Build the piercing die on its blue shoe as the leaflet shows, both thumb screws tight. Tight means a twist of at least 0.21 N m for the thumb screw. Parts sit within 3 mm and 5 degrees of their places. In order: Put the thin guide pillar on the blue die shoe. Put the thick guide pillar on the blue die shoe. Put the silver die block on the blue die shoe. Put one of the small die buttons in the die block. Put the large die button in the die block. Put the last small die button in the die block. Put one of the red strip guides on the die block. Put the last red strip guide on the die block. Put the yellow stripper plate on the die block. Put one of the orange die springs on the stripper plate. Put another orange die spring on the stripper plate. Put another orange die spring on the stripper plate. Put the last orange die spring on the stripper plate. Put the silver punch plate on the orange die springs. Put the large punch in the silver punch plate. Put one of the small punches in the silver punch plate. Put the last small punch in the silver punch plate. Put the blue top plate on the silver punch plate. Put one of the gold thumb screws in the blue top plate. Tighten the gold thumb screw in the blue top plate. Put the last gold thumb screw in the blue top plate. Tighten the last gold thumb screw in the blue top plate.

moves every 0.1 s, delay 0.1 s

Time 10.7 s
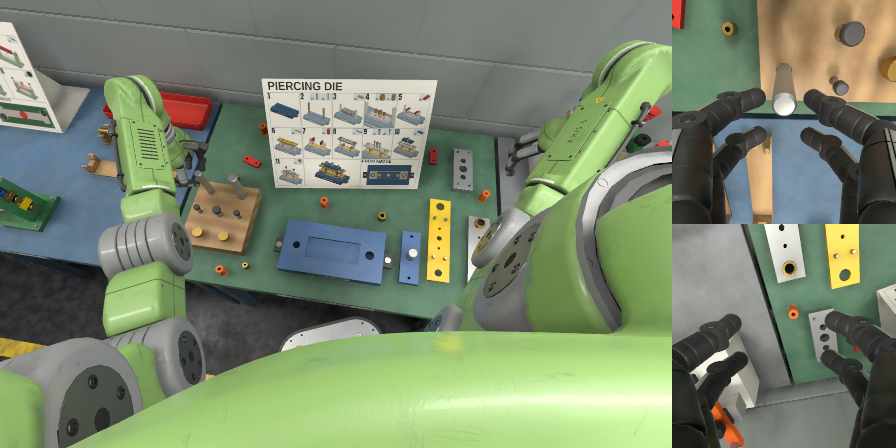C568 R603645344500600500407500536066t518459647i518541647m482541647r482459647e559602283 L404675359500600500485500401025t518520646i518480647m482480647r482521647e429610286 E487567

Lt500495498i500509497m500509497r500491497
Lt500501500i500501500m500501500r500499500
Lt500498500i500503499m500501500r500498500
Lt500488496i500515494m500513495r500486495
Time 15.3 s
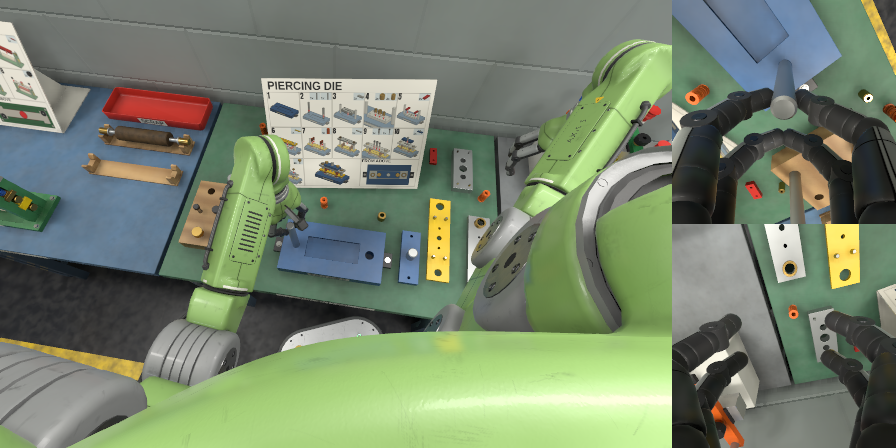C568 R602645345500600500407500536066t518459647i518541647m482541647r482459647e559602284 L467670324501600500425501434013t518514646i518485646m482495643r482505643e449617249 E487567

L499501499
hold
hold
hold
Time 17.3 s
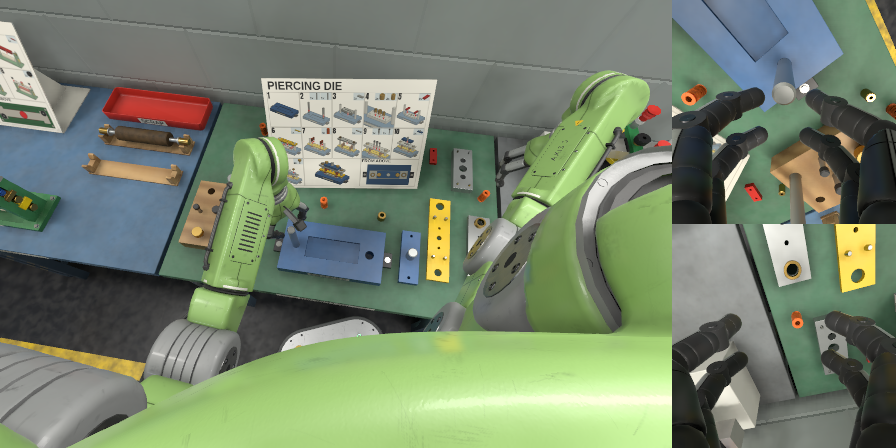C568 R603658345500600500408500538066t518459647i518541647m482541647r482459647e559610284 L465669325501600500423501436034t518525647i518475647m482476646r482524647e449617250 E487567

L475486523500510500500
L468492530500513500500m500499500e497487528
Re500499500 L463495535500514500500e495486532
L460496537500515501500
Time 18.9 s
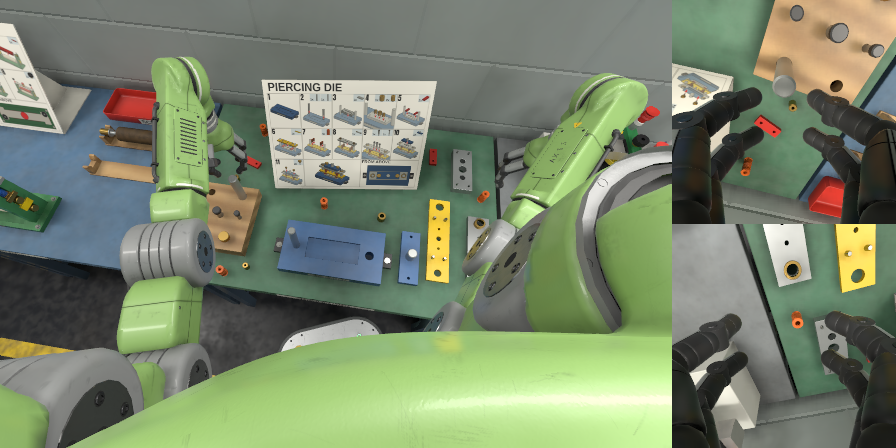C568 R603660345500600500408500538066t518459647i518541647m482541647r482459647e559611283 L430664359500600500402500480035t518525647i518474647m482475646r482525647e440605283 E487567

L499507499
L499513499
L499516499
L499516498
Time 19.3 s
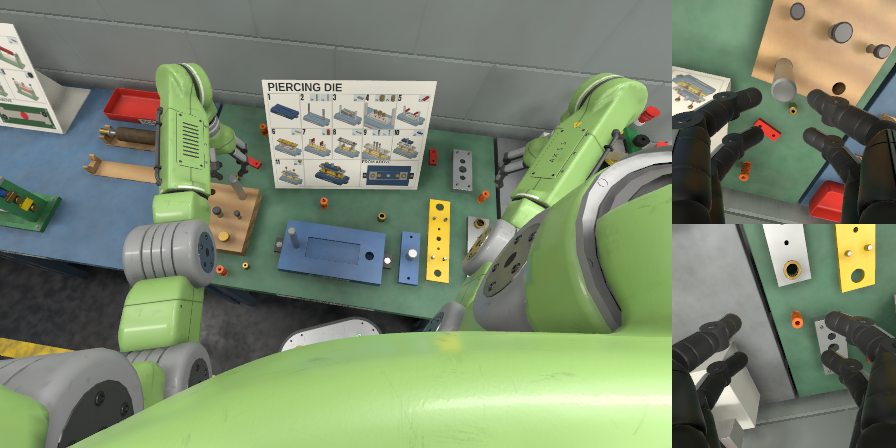C568 R603660345500600500408500538066t518459647i518541647m482541647r482459647e559611283 L429669359500600499402500480035t518525647i518474647m482475646r482525647e440607283 E487567

L500516498
L500515499t500497500i500504500m500503500r500497500
L500511499t500492500i500509500m500508500r500492500
L499505499t500493500i500506500m500506500r500494500
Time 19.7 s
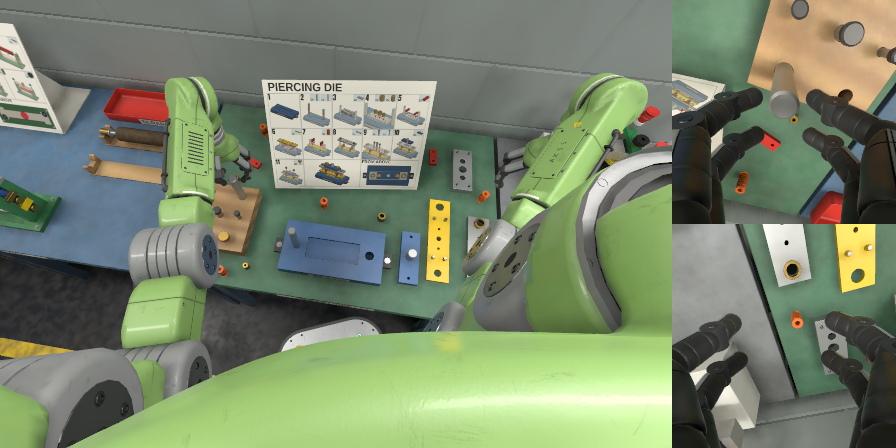C568 R603659345500600500408500538066t518459647i518541647m482541647r482459647e559611283 L430676359500600499402500480028t518522647i518478647m482477647r482523647e440610283 E487567

Lt500493498i500511497m500510497r500490497
Lt500499500i500503500m500502500r500498500
Li500501500m500503501r500496501
Lt500501500m500502501
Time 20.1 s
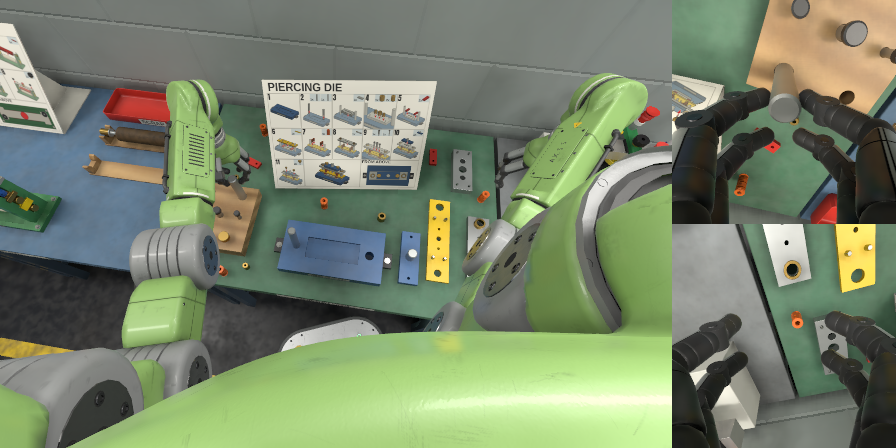C568 R603660345500600500408500538066t518459647i518541647m482541647r482459647e559611283 L429676359500600500402500480021t518519647i518482647m482483646r482516646e440610283 E487567

Lt500497499i500507498m500504499r500496499
Lt500487495i500520492m500516493r500484492
Lt500479491i500531485m500526486r500474485
Lt500476489i500533482m500525485r500475485
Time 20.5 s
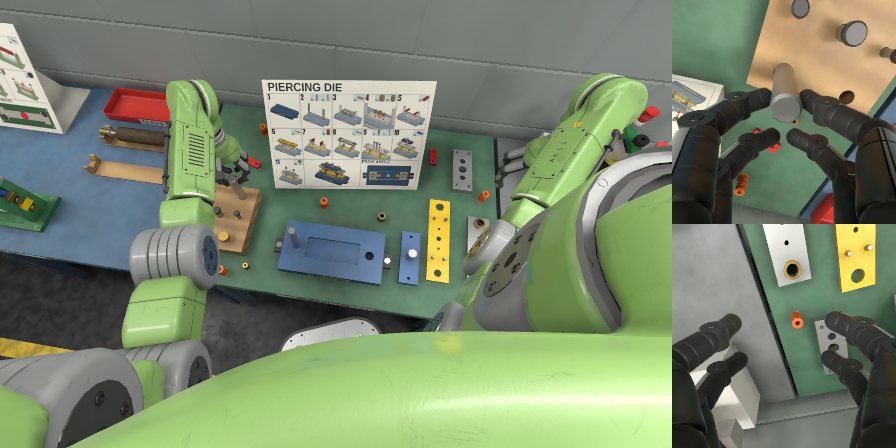C568 R603660345500600500408500538066t518459647i518541647m482541647r482459647e559611283 L429676359500600500402500480017t518517646i518484646m482494642r482505642e440610283 E487567

Lt500476489i500533482m500521488r500480489
Lt500477490i500532483m500519490r500481490
Lt500478490r500482490
Lt500479491i500531485m500518491r500483491
L500498499t500480491i500530485m500517491r500484491
L500494499i500529486m500516491r500485492
L500486499t500481492i500528486m500515492r500485493
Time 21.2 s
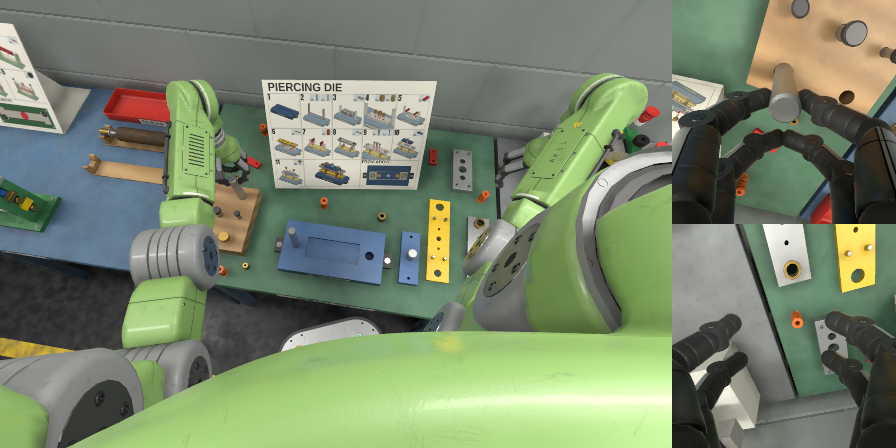C568 R603660345500600500408500538066t518459647i518541647m482541647r482459647e559611283 L430676359500600500402500480017t518517646i518484647m482495642r482505642e440610283 E487567

L500477499t500482492i500527487m500514493r500486493
L502469497
L505464495i500526487m500513493r500487493
L512469492
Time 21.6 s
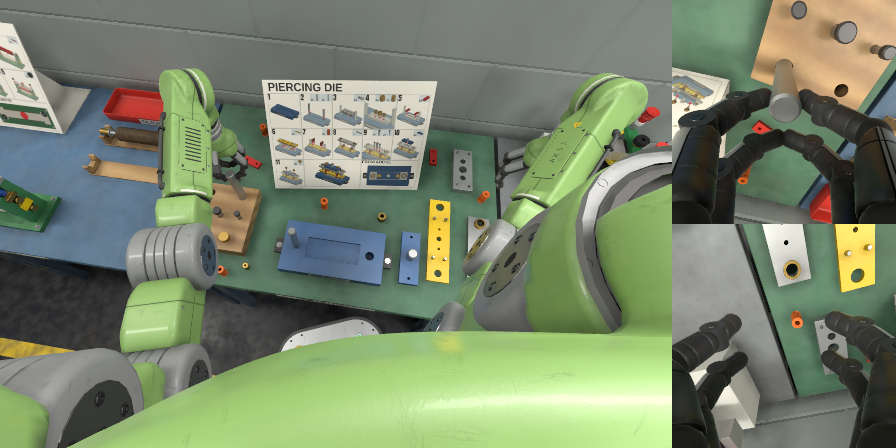C568 R604659344500600500408500538066t518459647i518541647m482541647r482459647e559611283 L430666359500600500402500480017t518517646i518484647m482494643r482505642e440606281 E487567

L521479489t500483493i500525489r500488494
L532490483m500512494
L540497479
L546502476
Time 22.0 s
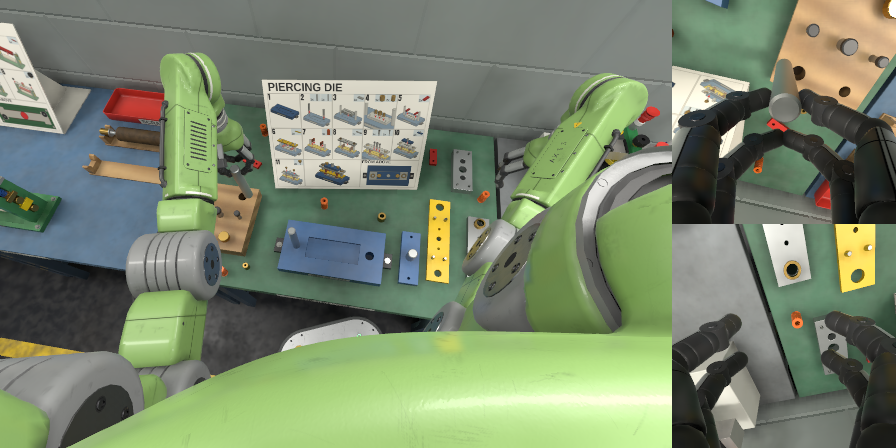C568 R604659344500600500408500538066t518459647i518541647m482541647r482459647e559611283 L441659354500600500402500480017t518517646i518484647m482494643r482505642e445606275 E487567

L547503476
L548503475
L547503475t500484493i500524489m500511494r500489495
L547504475m500510495r500490495
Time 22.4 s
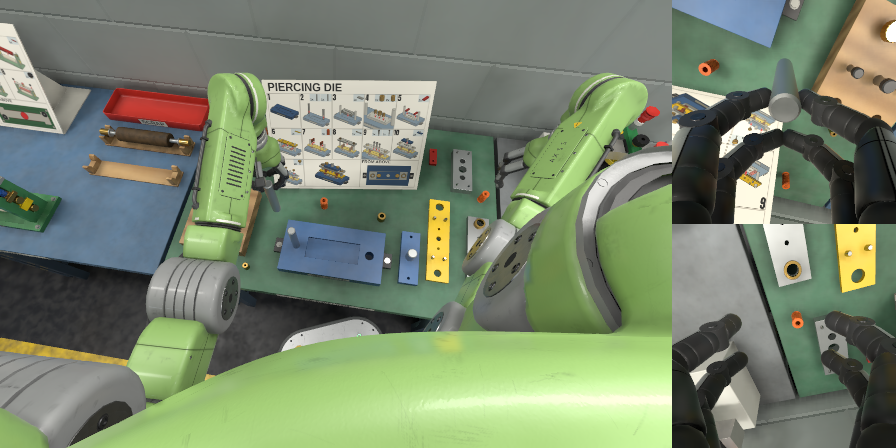C568 R603660345500600500408500538066t518459647i518541647m482541647r482459647e559611283 L461661344499600500402499480017t518517646i518484647m482494643r482505642e451610267 E487567

L547504476t500485494i500523490
L547503476
L547503475
L548503475
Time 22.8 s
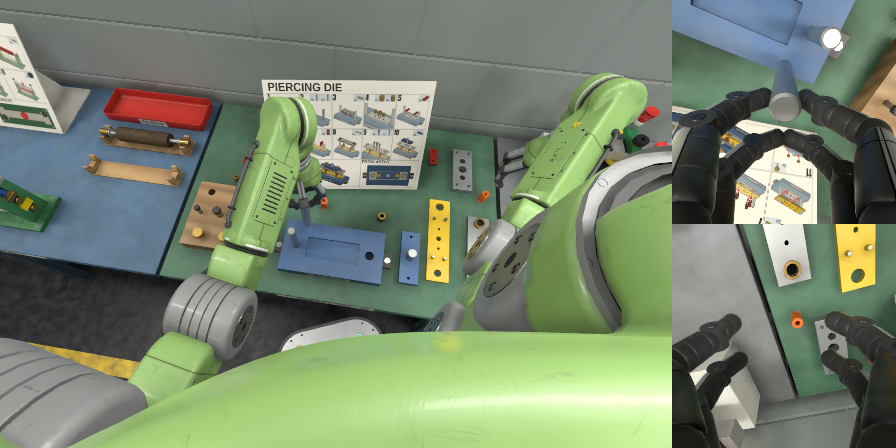C568 R603660345500600500408500538066t518459647i518541647m482541647r482459647e559611283 L482663334499600500402499480017t518517646i518484647m482494643r482505643e456613262 E487567

L547504475
L547504475
L546503476
L541504479
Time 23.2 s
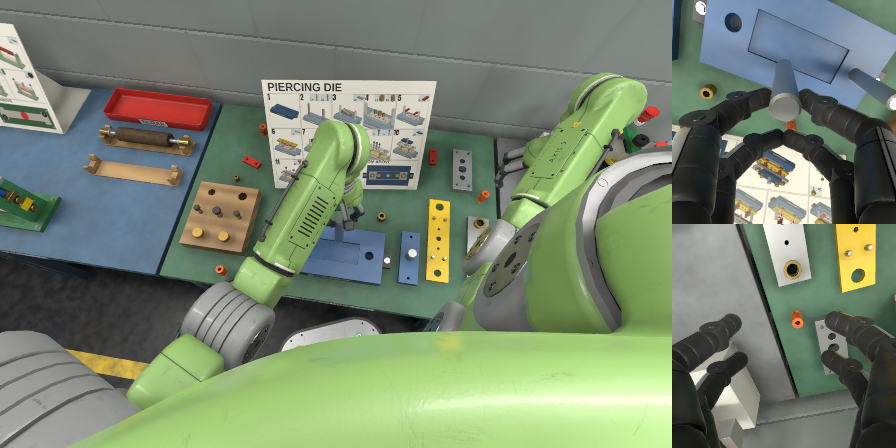C568 R603660345500600500408500538066t518459647i518541647m482541647r482459647e558611283 L503665324499600500402499480017t518517646i518484647m482494643r482505643e462615260 E487567

L534505482
L524504487
L515503491
L506501495i500522491m500509496r500491496
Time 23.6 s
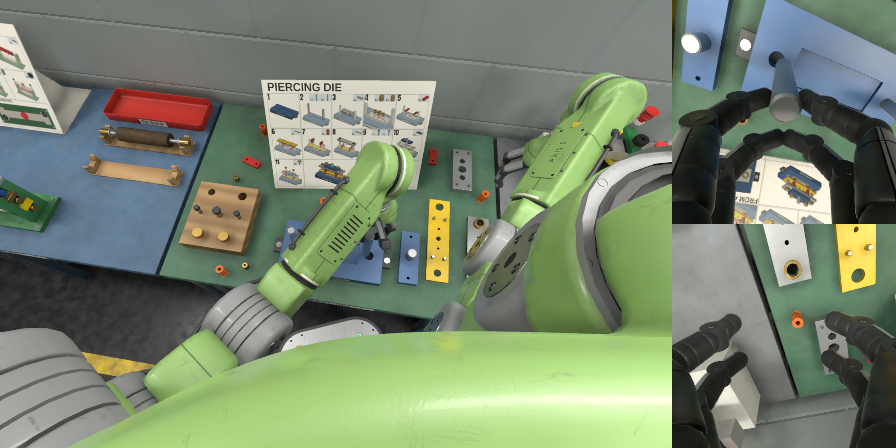C568 R603660345500600500408500538066t518459647i518541647m482541647r482459647e558611283 L516668318499600500402499480017t518517646i518484647m482494643r482505643e466617260 E487567

L501499498
hold
hold
L500499499t500486494i500521491
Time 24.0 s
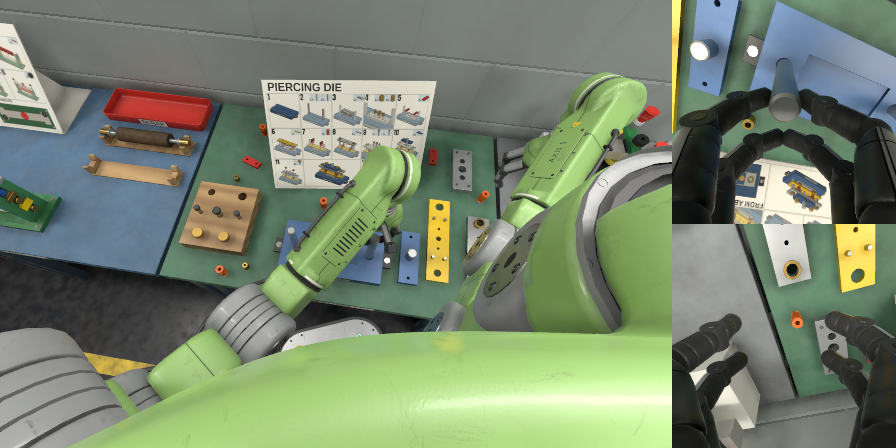C568 R603660345500600500408500538066t518459647i518541647m482541647r482459647e558611283 L517669317500600500402500480017t518517646i518484647m482494643r482506643e466617260 E487567

L500500499m500508496r500492496
L499501499
L499502499
L499502499
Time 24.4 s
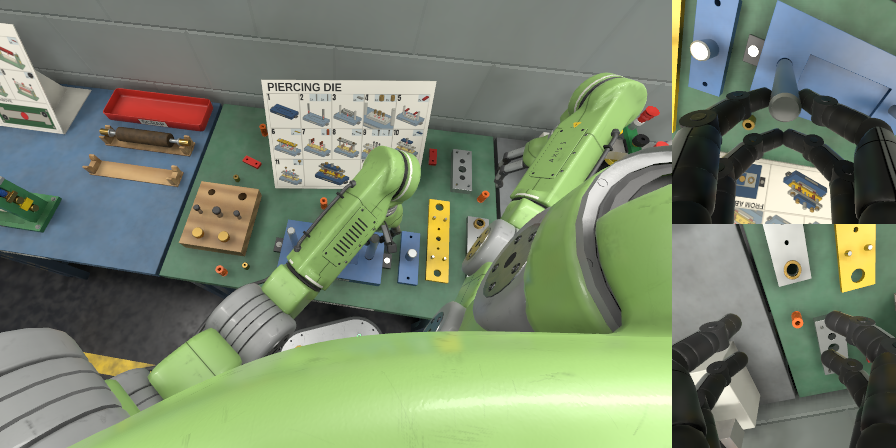C568 R603660345500600500408500538066t518459647i518541647m482541647r482459647e558611283 L517670317500600500402500480017t519517646i518484647m482494643r482506643e466617260 E487567

L499502498
L499502498
L499502498
hold
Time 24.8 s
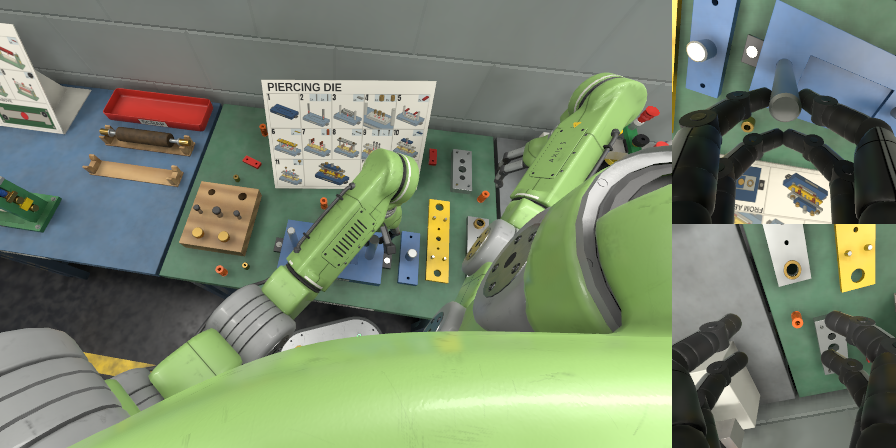C568 R603660345500600500408500538066t518459647i518541647m482541647r482459647e558611283 L517671317500600500402500480017t519517646i518484647m482494643r482506643e466618260 E487567

hold
hold
R497506506500499500500 L499504499
R494514515500497500500 L499510499
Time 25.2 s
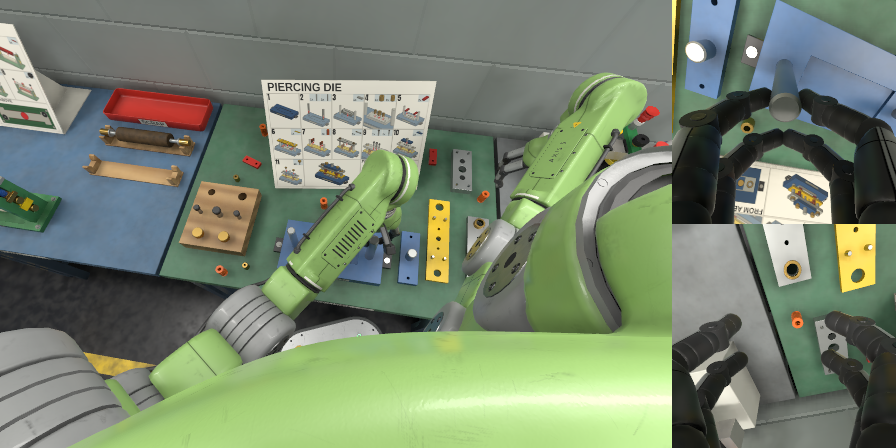C568 R603661346500600500407500538066t518459647i518541647m482541647r482459647e559611284 L517672317500600500402500480017t519517646i518484647m482494643r482506643e466619260 E487567

R491522524500495500500 L500511499
R488527530500494499500 L500509499t500489496i500516494m500506497r500494497
R486532534501493499500 L499505499t500496499i500506498m500502499r500498499
R486533536501493500500 L499501499t500501500i500499500m500499500r500501500
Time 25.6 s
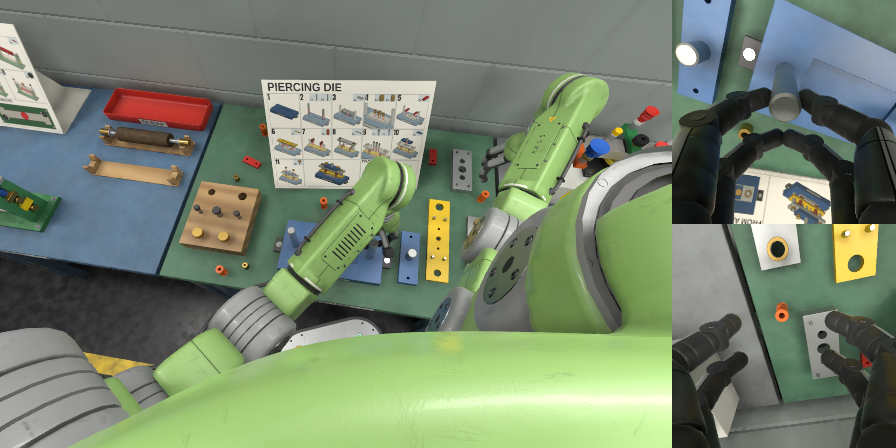C568 R598672358500600499405500530066t518459647i518541647m482541647r482459647e560615292 L517677317500600500402500480018t519517647i518483647m482494643r482506643e466620260 E487567

R486534537501493500500 Lt500501500i500499500m500499500r500501500
R486533536502493500500 Lt500502500i500498500m500498500r500502500
R487531533502493500500 Lt500502500i500498500m500498500r500502500
R489526529502494499500 Lt500506500i500494500m500492501r500508501
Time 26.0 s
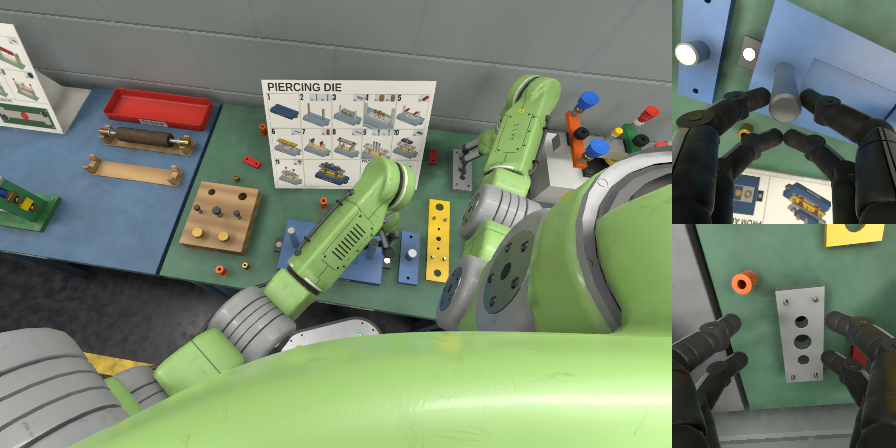C568 R593687374499600498402500520066t518459647i518541647m482541647r482459647e562616305 L517677317500600500402500480023t519520647i518481647m482491643r482508643e466620259 E487567

R491519521502496499500 Lt500507499i500493499m500487502r500514502
R494512513502497500500 L499497498t500504500m500487503r500514503
R496505506 L499488498t500501500m500490502r500510502
L499478498t500497500i500504500m500498501r500502502
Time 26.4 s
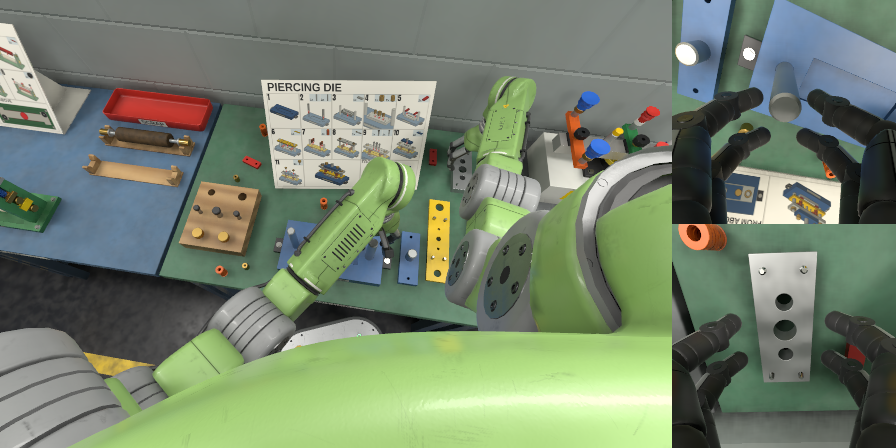C568 R590693381500600499401500515066t518459647i518541647m482541647r482459647e562615311 L517675317500600500402500480035t519526647i518475647m482478646r482522646e466620259 E487567

L497470498500502500500i500504499m500503499r500498500
L494467498500505500500t500490497i500515496m500515496r500486496
L488474497500510500500t500498500i500502500m500501500r500498500
L482485495500515500500t500492498i500511497m500509498r500490497
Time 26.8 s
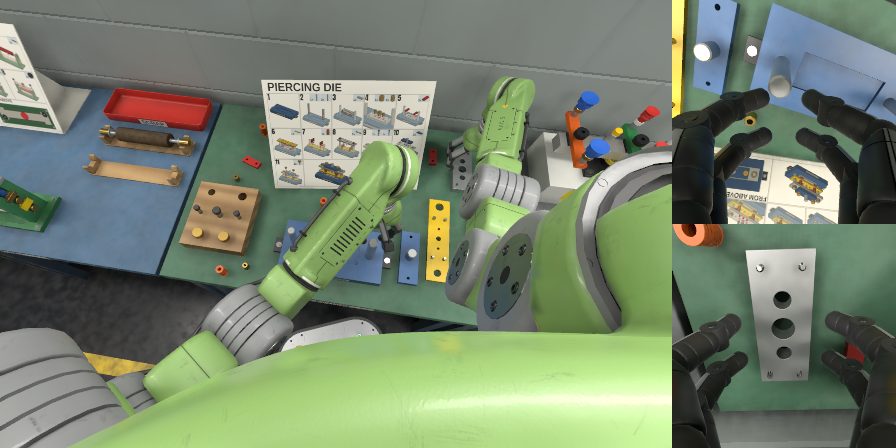C568 R590694381500600500401500515066t518459647i518541647m482541647r482459647e562615311 L515663317501600500401501488018t519519645i518484645m482486644r482515644e465615259 E487567

L475496492500522501500t500502501i500495502m500493502r500506502
L469504489500528501500
L464510486499532501500m500493502
L462513485499535501500t500502501
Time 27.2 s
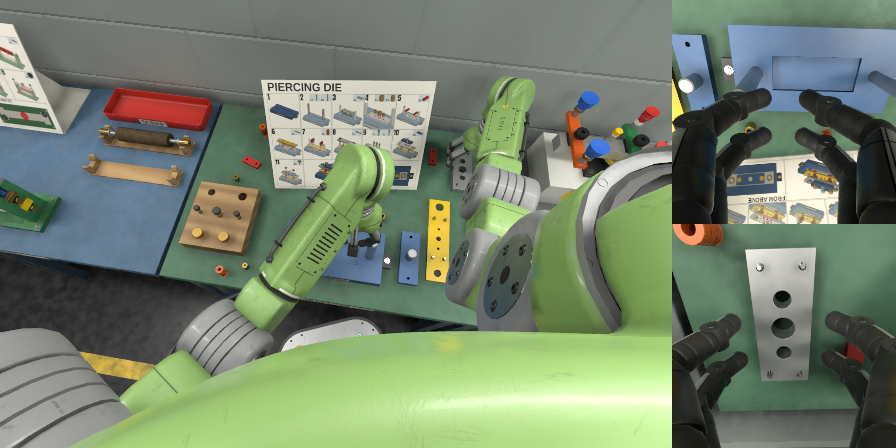C568 R590694381500600500401500515066t518459647i518541647m482541647r482459647e562615310 L503664312500600500404500527024t519520646i518480646m482480646r482520646e457615251 E487567

Re500500501 L461515483500536500500e477498474
L462516483500536500500e478501472
L462516483500536501500e481504473
Re500498502 L462516484500536501500e484505473
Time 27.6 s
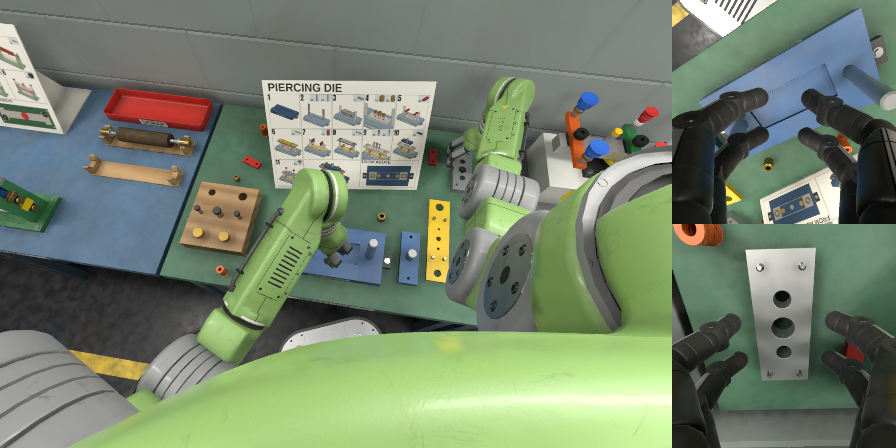C568 R591694381500600500401500515066t518459647i518541647m482541647r482459647e562615311 L486670306501600500431501573026t519521647i518479646m482479646r482521646e447616239 E487567

L461516485500535501500e486504474
L461517486500535501500e489505475
Re500501500 L461517488500536501500e493510477
L461518491500536500500
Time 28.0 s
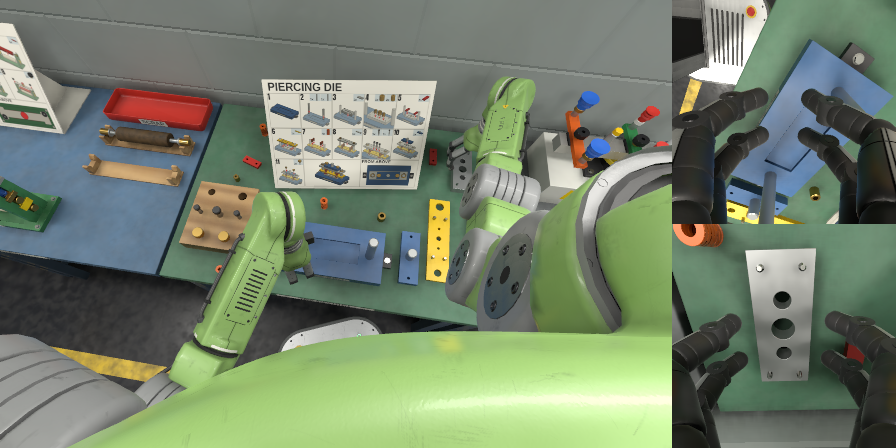C568 R591693381500600500401500515066t518459647i518541647m482541647r482459647e562614311 L470677300500600500477501597026t519521647i518479646m482479646r482521646e443618228 E487567

L460519495500536500500
L459521498501536501500
L460520503501535501500
L462519506500532501500
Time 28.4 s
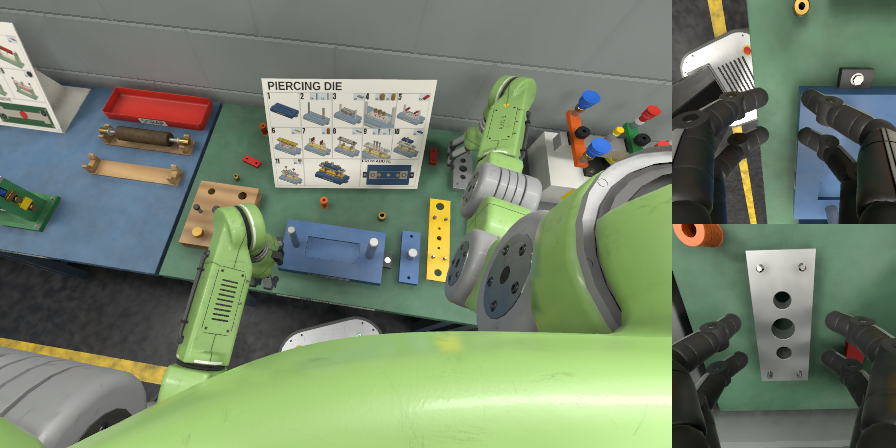C568 R591693381500600500401500515066t518459647i518541647m482541647r482459647e562614311 L453685300501600500529500596026t519521647i518479646m482479646r482521646e444618224 E487567

L467516508501527501500
L474514508501521501500
L481511507501515501500
L487507504500510501500
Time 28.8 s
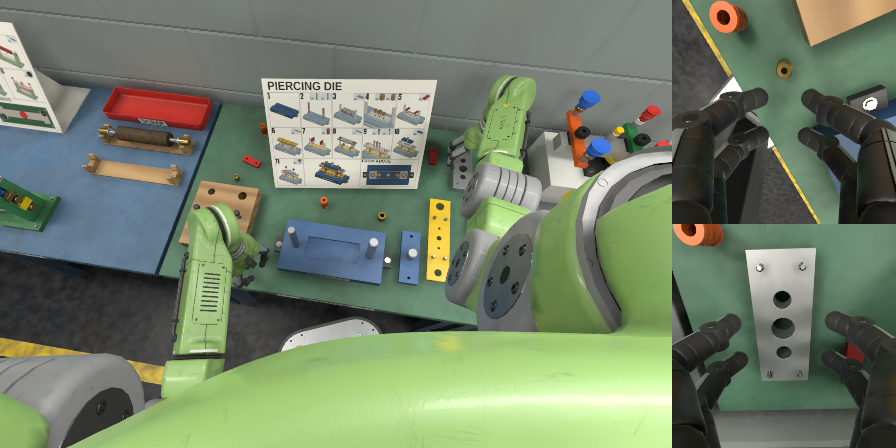C568 R591693381500600500401500515066t518459647i518541647m482541647r482459647e562614311 L442692303500600500559500581026t519521647i518479646m482479646r482521646e446619227 E487567

L493503501500505501500
L498501500
hold
hold
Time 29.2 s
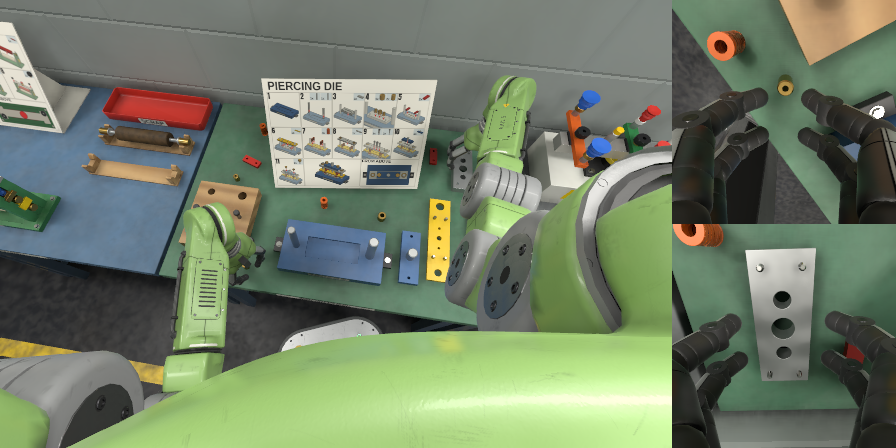C568 R591693381500600500401500515066t518459647i518541647m482541647r482459647e562614311 L440693304500600499562501578026t519521647i518479646m482479646r482521646e447619228 E487567

R500506499
R500513500
R500517499
R499515499t500503500i500497500m500497500r500503500
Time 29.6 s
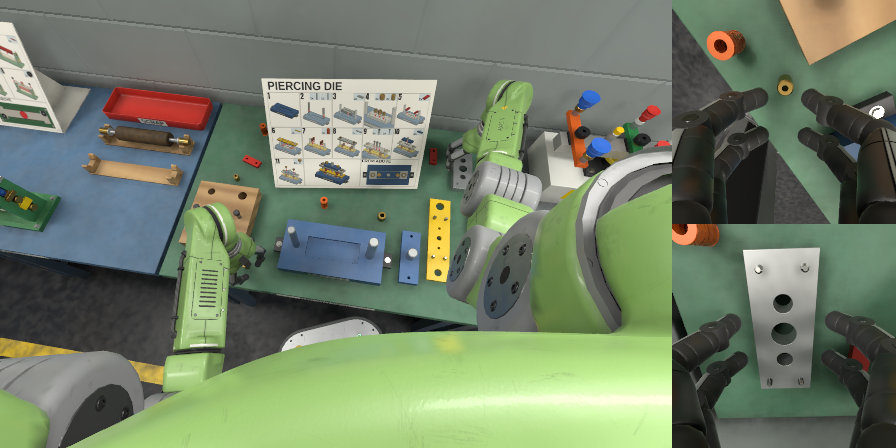C568 R591697381500600500401500515066t518459647i518541647m482541647r482459647e563614312 L440693304500600500562501578026t519521647i518479646m482479646r482521646e447619228 E487567

R499511498500500499500t500508500i500492500m500492500r500508500
R499504499t500512500i500488500m500488500r500512500
R499501499t500512500i500488500m500488500r500512500
Rt500505499i500493498m500493498r500507498
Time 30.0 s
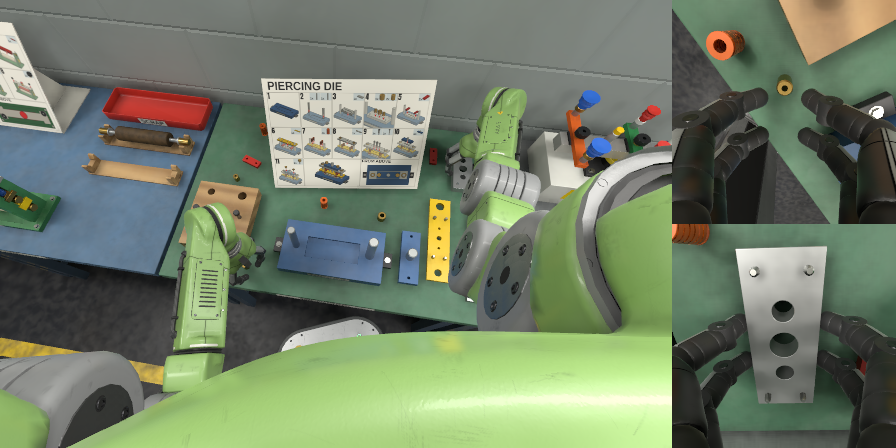C568 R591701381500600500401500515052t518466647i518534647m482534647r482466647e563615313 L440693304500600500562501578026t519521647i518479646m482479646r482521646e446619228 E487567

Rt500514496i500479494m500479494r500520494
Rt500523492i500467488m500467488r500533488
Rt500525492i500465488m500465488r500535488
hold
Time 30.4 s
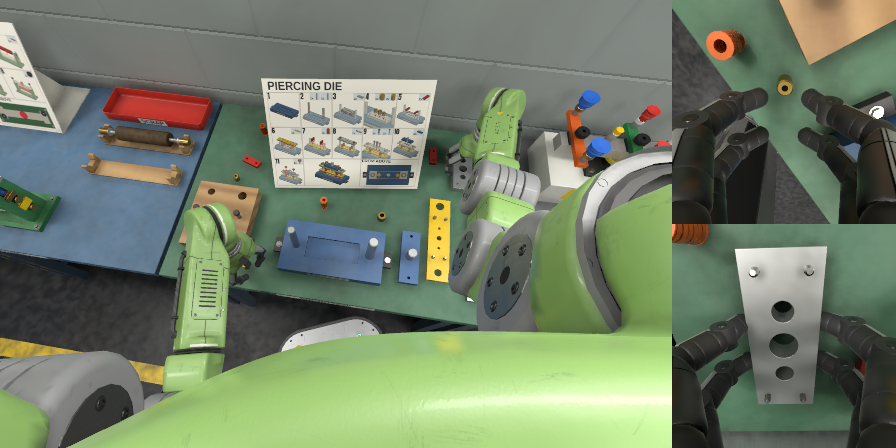C568 R591701381500600500401500515050t518467646i518533646m482533646r482467646e563615313 L440693304500600500562501578026t519521647i518479646m482479646r482521646e446619228 E487567

Ri500466488m500466488
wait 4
R499498499
R499496499
R499494498
R499490492500498500500
R498484484501496500500
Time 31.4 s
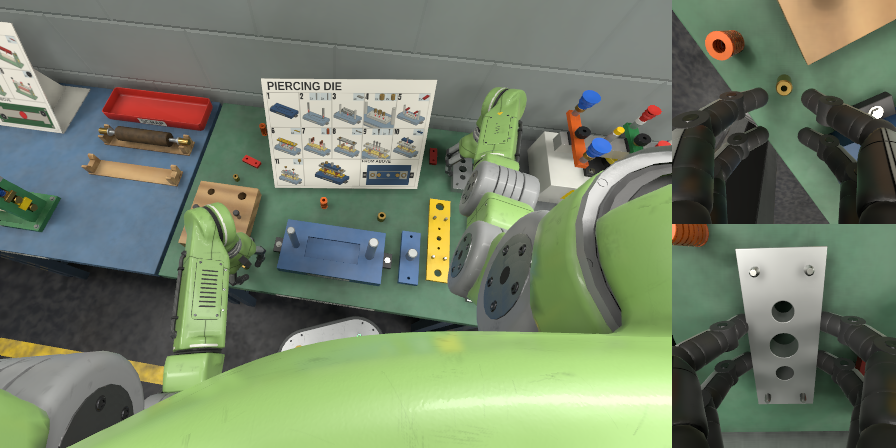C568 R590700379500600499401500514050t518467646i518533646m482533646r482467646e562616310 L440693303499600499562501578026t519521647i518479646m482479646r482521646e446619227 E487567

R496478474501493500500
R492477465501491500500
R486473458500487500500
R479475456500484500500
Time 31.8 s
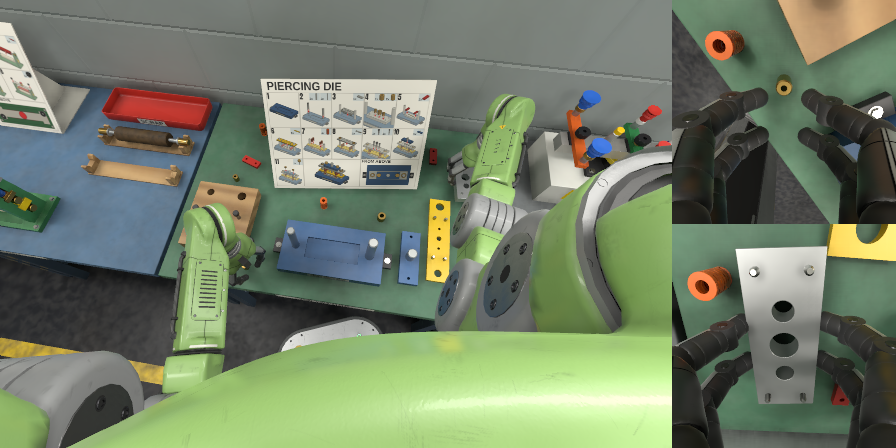C568 R587693365500600500400500500050t518467646i518533646m482533646r482467646e556621294 L440693303499600499562501578026t519521647i518479646m482479646r482521646e446619227 E487567

R470481461500482500500
R462489467499481500500
R456489476499480499500
R451490483499480500500
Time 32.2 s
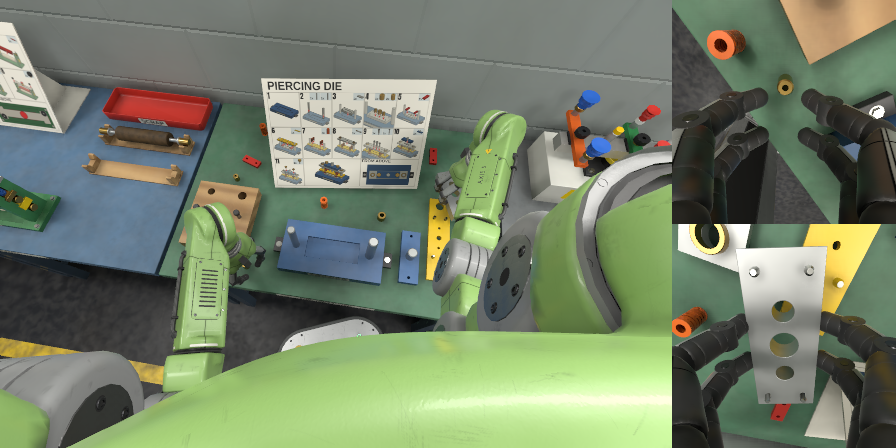C568 R572688351501600500404501473050t518467646i518533646m482533646r482467646e547623278 L440693304499600499562501578026t519521647i518479646m482479646r482521646e446619228 E487567

R447490490500480500500
R445491495500481501500
R444492498500482501500e491497494
R443494499500482501500e492497498
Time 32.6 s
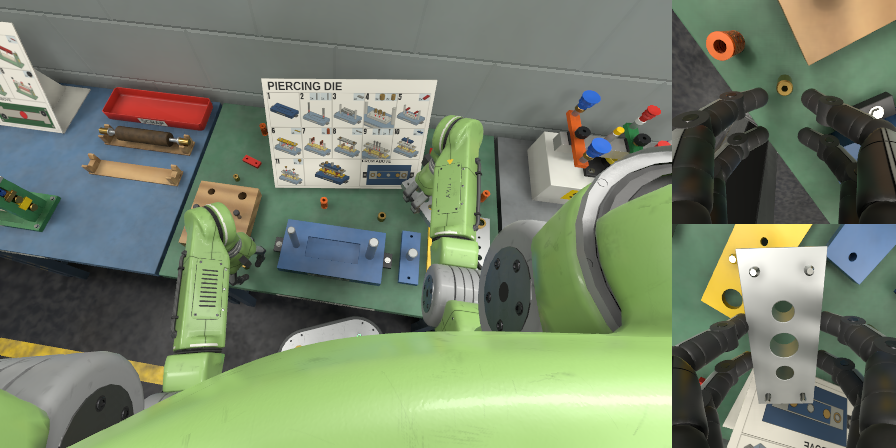C568 R550687349501600500415500447050t518467646i518533646m482533646r482467646e543623272 L440693304499600499562501578026t519521647i518479646m482479646r482521646e447619228 E487567

R443496500500482500500e493498501
R443497500500482500500e492499504
R443497498500481501500e492499505
R444497494500481502500e492499504
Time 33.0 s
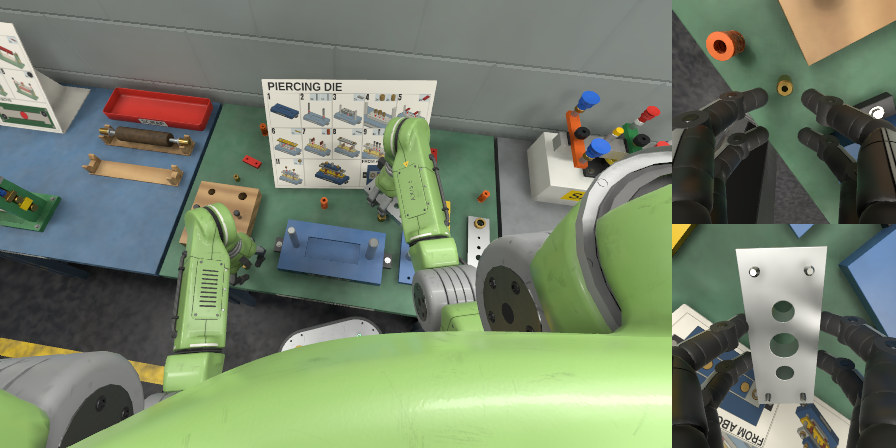C568 R526687348501600500432501426050t518467646i518533646m482533646r482467646e539623272 L440693304499600499562501578026t519521647i518479646m482479646r482521646e447619228 E487567

R447498488500481501500e492500501
R451497483501481501500e493500498
R456498474501480501500e496500491
R462498467500480501500e500500486
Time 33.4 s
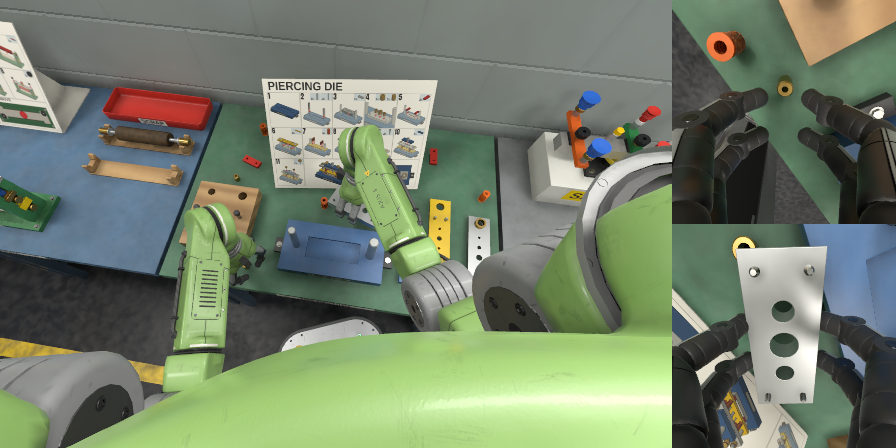C568 R505688341501600500456501410050t518467646i518533646m482533646r482467646e537623270 L440693304500600499562501578026t519521647i518479646m482479646r482521646e447619228 E487567

R471499459500482501500e505500480
R479500456500484501500e510500477
R487501459500487501500e513499478 Le500501501
R493501466500490501500e512500483
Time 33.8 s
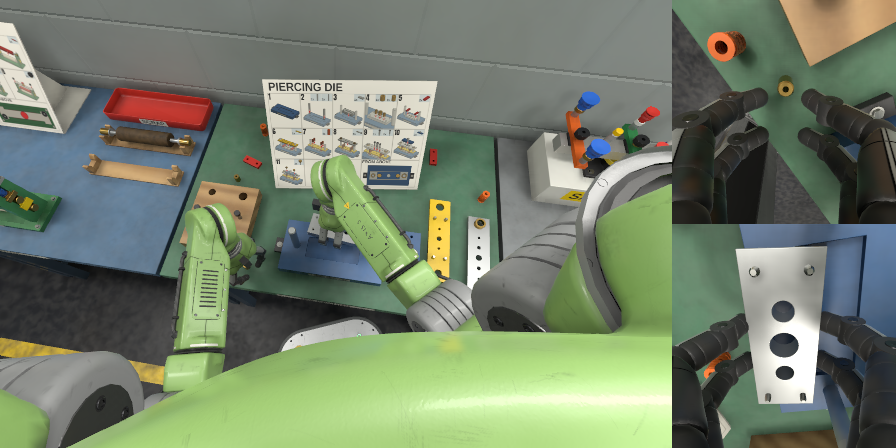C568 R496691324501600501478501402050t518467646i518533646m482533646r482467646e541624262 L440694304500600499562501578026t519521647i518479646m482479646r482521646e447620228 E487567

R496501476500494501500e509500488
R498501484499496501500e506500493
R499498492e503499497
Re501499499
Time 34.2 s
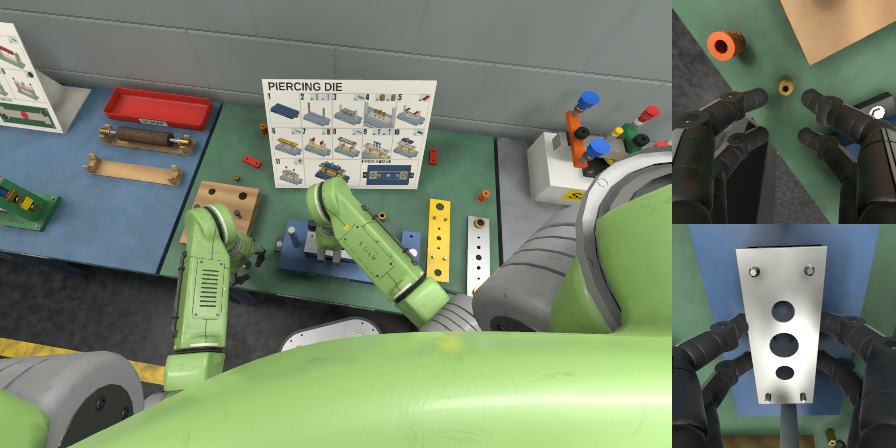C568 R494692317500600500485500401050t518467646i518533646m482533646r482467646e544624258 L440693304500600499562501578026t519521647i518479646m482479646r482521646e447620228 E487567

hold
hold
R500498499498500500500
R500500498497500501500
R500501499497500501500
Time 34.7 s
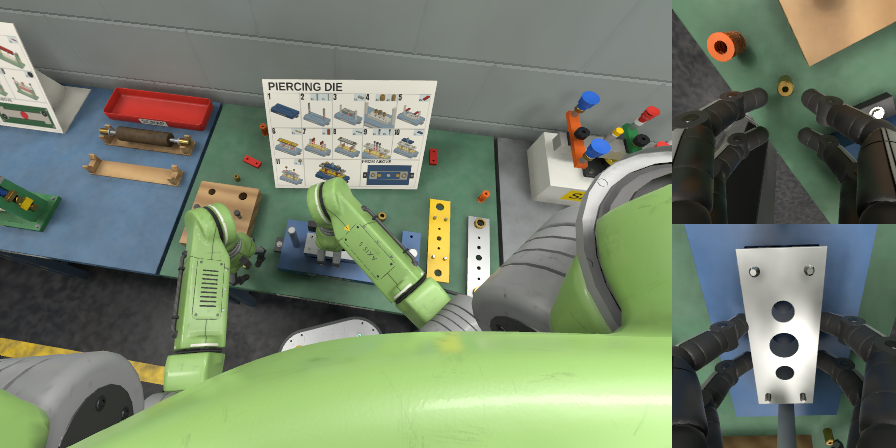C568 R494692317500600498485498401050t518467646i518533646m482533646r482467646e543625259 L440693304500600500562501578026t519521647i518479646m482479646r482521646e447620228 E487567

R501501499
R501499499
R502497499
R502498500501500499500
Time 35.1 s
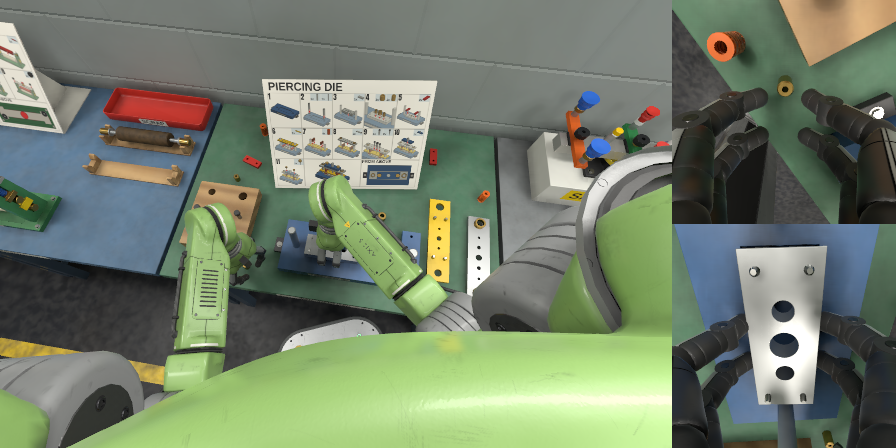C568 R494694316499600496485496401050t518467646i518533646m482533646r482467646e543625259 L440693304500600499562501578026t519521647i518479646m482479646r482521646e447620228 E487567

R501498500502500499500
R500498500502500499500
R500499499503500499500
R500498498
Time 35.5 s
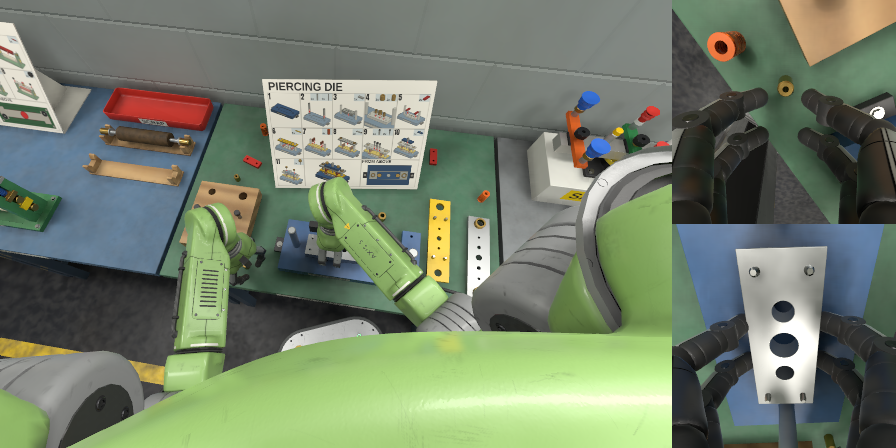C568 R495695317500600498485498401050t518467646i518533646m482533646r482467646e544625258 L440693304500600499562501578026t519521647i518479646m482479646r482521646e447620228 E487567

R500498498502500500500
hold
hold
R500501499t500518495i500473492m500473492r500526492 L500506499
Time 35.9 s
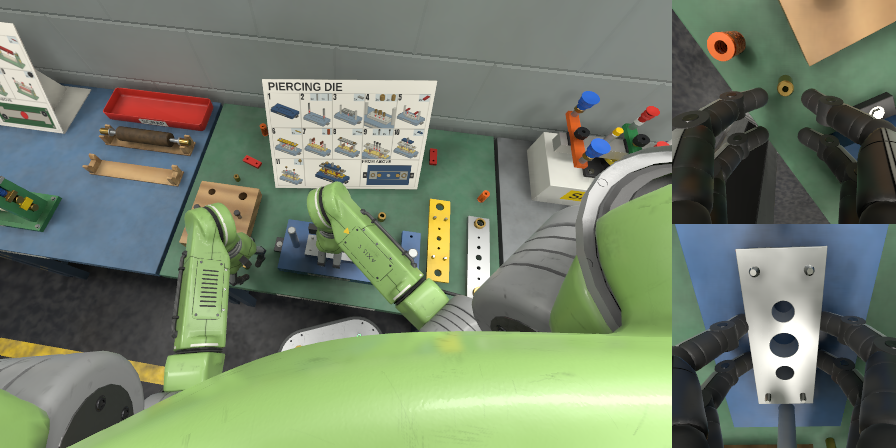C568 R495695317500600500485500401050t518467646i518533646m482533646r482467646e544625258 L440693304500600500562501578026t519521647i518479646m482479646r482521646e447620228 E487567

Rt500506499i500491499m500491499r500509499 L500513498
Rt500499500i500501500m500501500r500499500 L500516499
R500501499500500499500t500499500i500501500r500499500 L500515500t500497500i500503500m500502500r500498500
R500501499t500499500i500502500m500502500r500499500 L500511500t500495500i500505500m500505500r500496500
